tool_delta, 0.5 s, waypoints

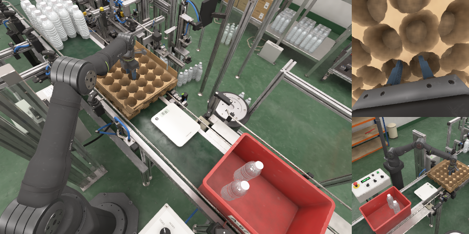R -185 802 756, 0 100 0, 72 0 -69, 44. Camera 846, 8 85 51, 100 -9 0

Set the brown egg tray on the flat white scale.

R500500508500500500460
